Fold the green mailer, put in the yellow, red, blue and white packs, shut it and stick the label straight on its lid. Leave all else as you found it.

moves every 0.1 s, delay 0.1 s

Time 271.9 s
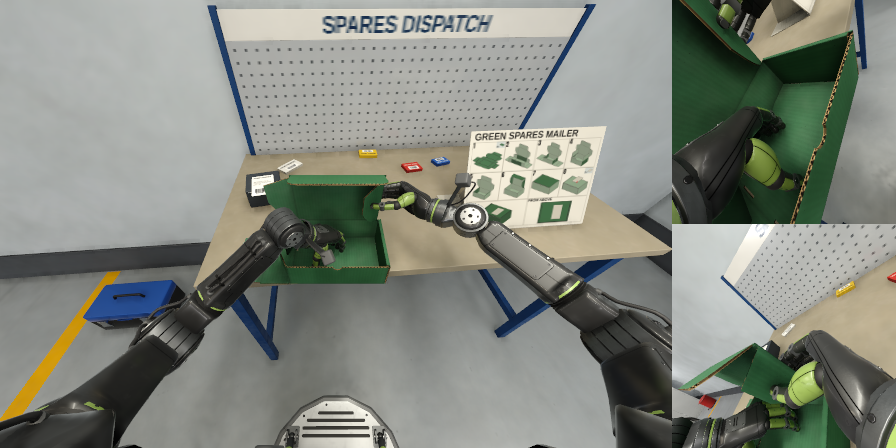C545 R525591367402518500500500600025t514520625i521558626m504562625r487570622l473563609e610591277 L494630346500600501433500426079t515500624i521406625m504405625r488405622l473405607e423611286 E500545

R499500503t501511498i500497498m500496499r500499500
R499500503
R499499503t501512498m500495499l500499500 Lt502490502
Ri499495499r500499500
R501499501t500504500i500497500m500499500 Lt501491502
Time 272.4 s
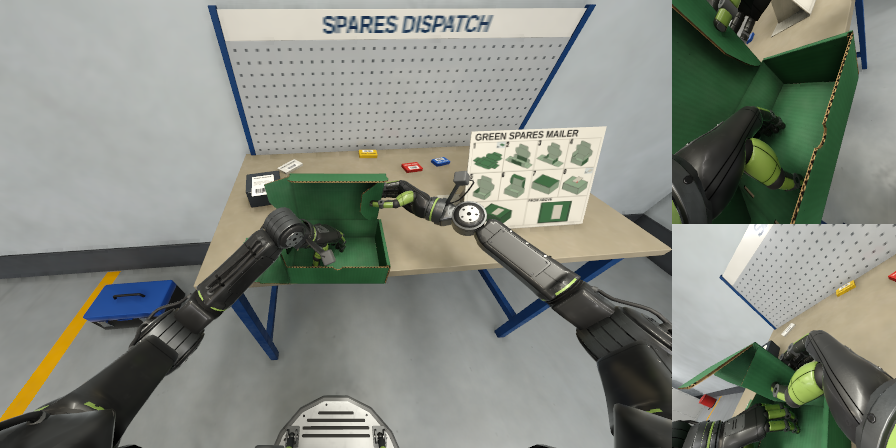C545 R525591368402518500500500600019t515525624i521557625m504559625r487569621l472563609e610591278 L494630346500600501433500426079t515500625i521406625m504405625r488405622l473405607e423611286 E500545

R502499500t500498500i500499500m500501500r500501500l500501500
R503500499t500496500i500503500m500503500r500503500l500503500
R504500499t500494500i500505500m500505500r500505500l500505500 Lt501492500
R507500499t500491500i500515500m500514500r500509500l499514500
R512500497t500480500i500527499m500517501r500515500l499519501
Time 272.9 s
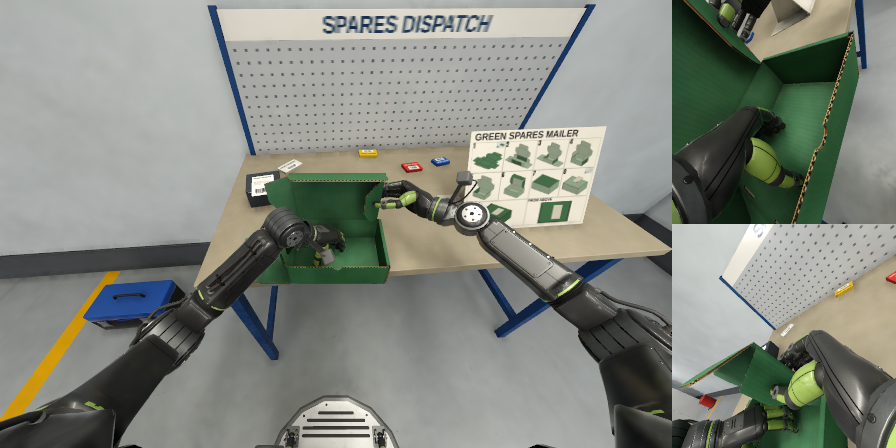C545 R527591367402518500500500600027t515520624i521561626m504563625r487573622l473566609e610591277 L494630346500600500433500426079t515500625i521406625m504406625r488405622l473405607e423611286 E500545

R516500496t500479499i500522499m500518500r500512500l500516500e508498490 Lt501492500
R518499495t501482499i500512500m500513500r500506500l501508499e508498490
R515500496t501490498l501505499e506500491 Lt501492501m499500501
R507500498t500502500m500503500e503501495
Rt500507501e501500499 Lt501493501
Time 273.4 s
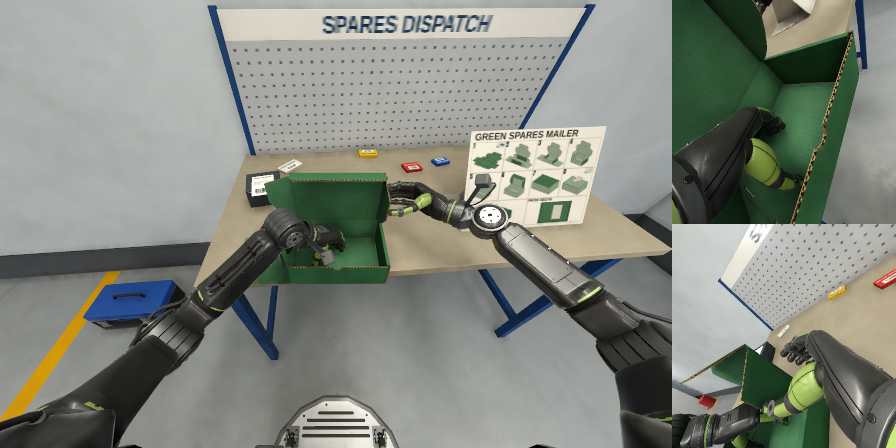C545 R535592366402518500500500600073t516496623i521584626m504584625r487585622l473586609e613591273 L494630346500600501433501426079t515500624i521406625m504406625r488405622l473405607e423611286 E500545

R499499500
Rt499506501
Rt499505501
Rt499505501
R499500501t499504500
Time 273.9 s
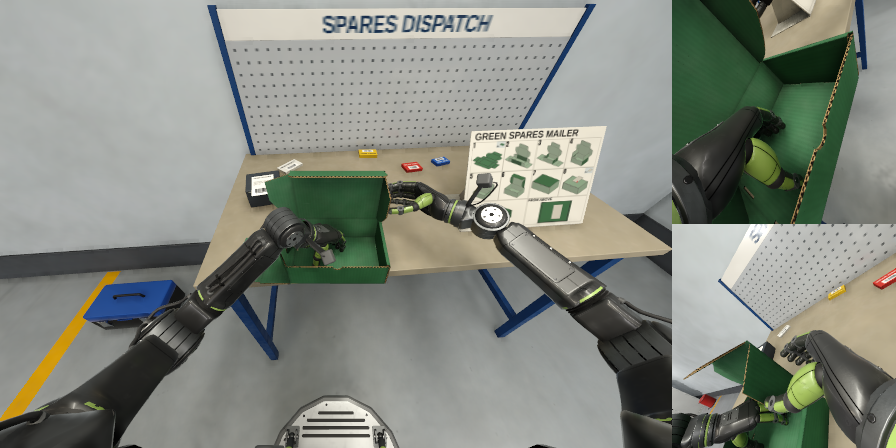C545 R536591365402518500500500600066t515503625i521584626m504584625r487585622l473587609e614591272 L494629346500600501433501426079t515500624i521406625m504406625r488405622l473405607e423611286 E500545

Lm500499500
hold
hold
hold
R520499492504498496500t499489500i500510500m500510500r500510500l500506499 L498508494t501494501
R539498483508496491500t499487500 L498507490
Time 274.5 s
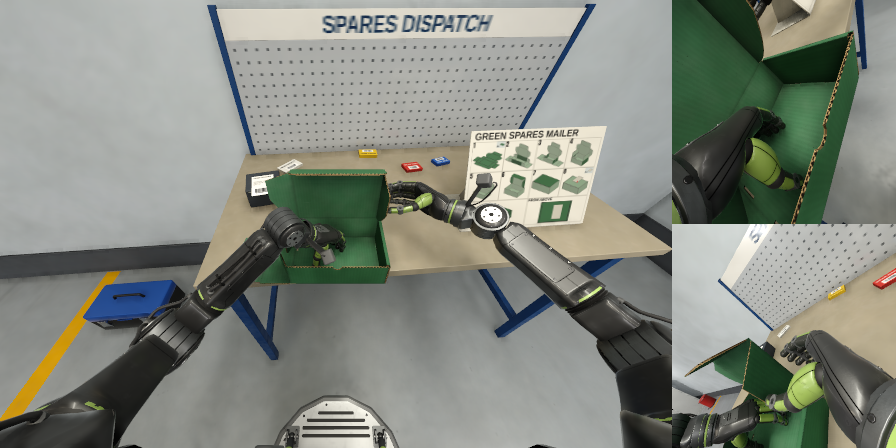C545 R536591366402518500500500600064t515506624i521584626m504584625r487585622l473587609e613591273 L494629346500600500433500426079t515500624i521406625m504406625r488405622l473405607e423611286 E500545

R536497478510495489500t500492500 L499507488
R521497476511494489500t501502500l500504499 L500503487t503498500
R507498475512494488500t501505500 L499484489t506501500m500502500
R499497475512494487500 L498461494500501499500t506503500
R496497475512494487500 L499446497501503499500t500505499
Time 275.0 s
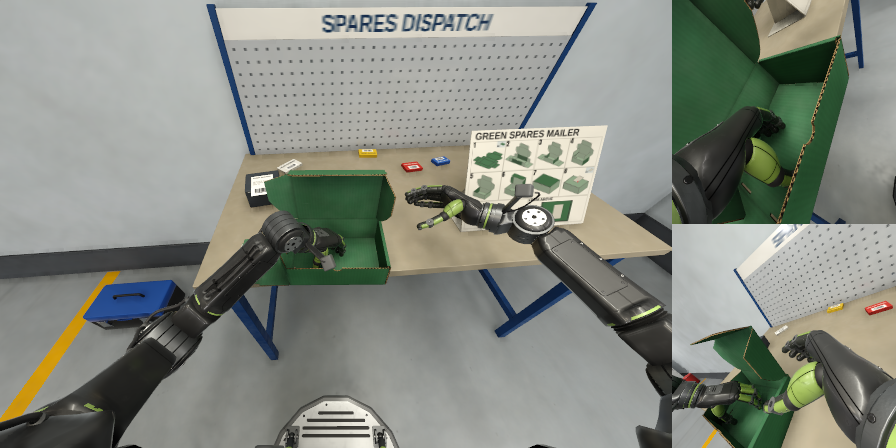C545 R550592354407537496490483598081t515499625i521594626m504594625r487595622l473595607e621587261 L494627341499600500433499426074t515494625i521406625m504405625r488405622l473405607e422611285 E500545

R497498476512494487500e510486488 L497448496501505499500t499509499i500495500m500496500r500496500l500496498
R497498475511493487500 L484462493504506495500t498516498i500491500m500488500r500488500l500492496
R496498475511493487500 L468477490507507490500
R495498474512494487500 L458487488509508487500i500493499l499493497
R494498475512494488500 L456490487510508486500
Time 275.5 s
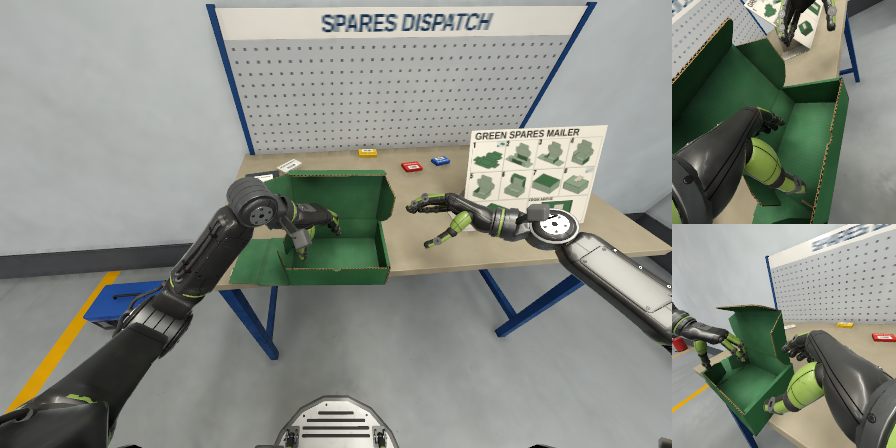C545 R549592340421562498470466589080t515499625i521594626m504594625r487595622l473594607e627578251 L485604338510599507426513434096t515512623i521397625m504395625r488394622l473398603e410606284 E500545

R494499477512494488500 L456492487510507486500
R493500479511494487500 L457496489509507487500e466506450
R489502484511494487500 L455501490509508487500e472506447
R483504489512494487500 L452505490509508487500e478505447
R480505490512494488500 L451506490509507487500e487506452
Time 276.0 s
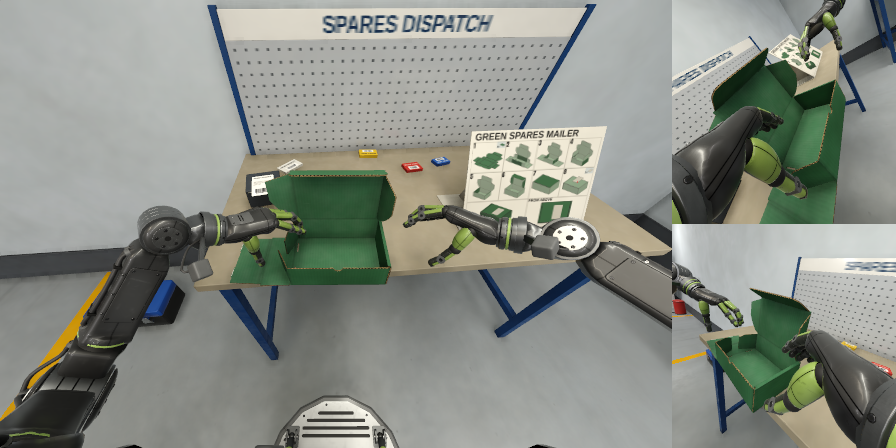C545 R546593330437577505453457577080t515499625i521594626m504594625r487595622l473594607e630572248 L465602334535591521424541449096t515513623i521395624m504394625r488393622l472397603e395609262 E500545

R481504490511494488500 L455507490510506487500e498509459
R481505490511494487500 L471512487509500487500
R481505490512494487500 L488517484508494488500
R482505489512493487500 L496519482508491488500
R481505491510494487500 L498519482508490488500
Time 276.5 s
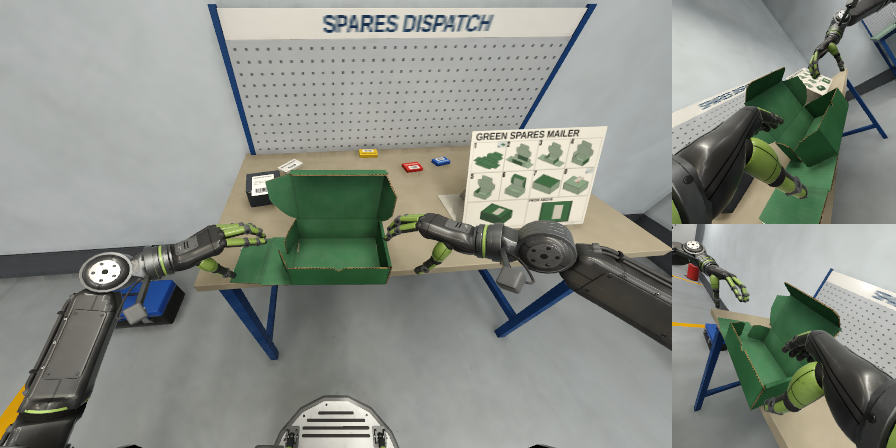C545 R537596326456588517434456561080t515499625i521594626m504594625r487595622l473594607e629575253 L448606328556575535436566461096t515513623i521395624m504394625r488393622l472397603e397616236 E500545

R474506500503499487500 L498519483508489488500
R466506510495505487500 L498518484507490489500
R462505516491508487500 L498512491504494493500
R462506519490508487500 L499504498
R466510525490507487500
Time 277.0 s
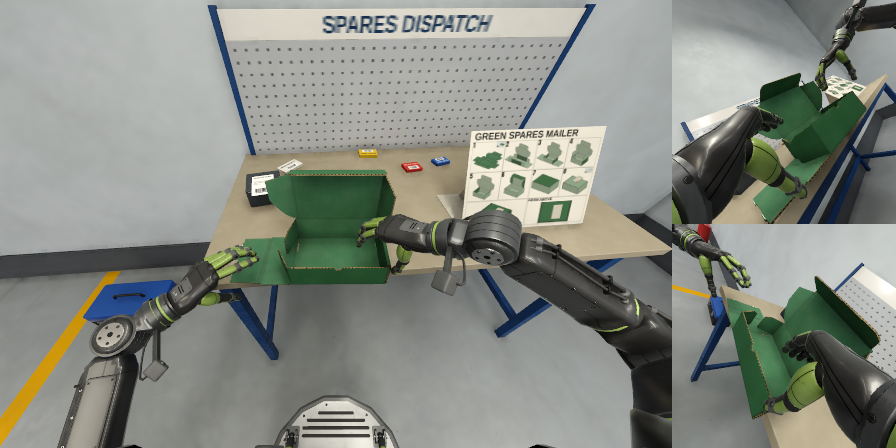C545 R521600328479596517426473562080t515499625i521594626m504594625r487595622l473594607e613588276 L447615320561557555457582462096t515513623i521395624m504394625r488393622l472397603e416625217 E500545

R471516530490505488500
R479525529492504490500 L500499499
R487534524494503493500
R495543514497501497500
R500548505
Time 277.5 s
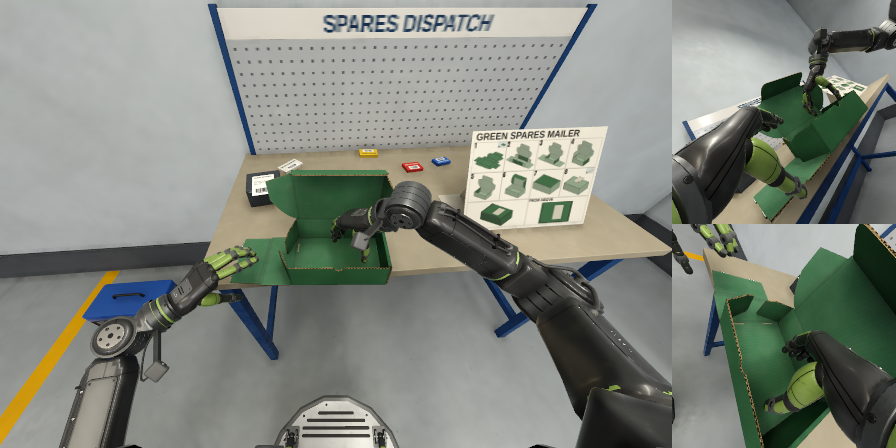C545 R508614343500600500430501571080t515499625i521594626m504594625r487595622l473594607e590592295 L447615320561557554458582462096t515513623i521395624m504394625r488393622l472397603e417625216 E500545

R503537500
R502522499
R501514500
R501513499
R502511498
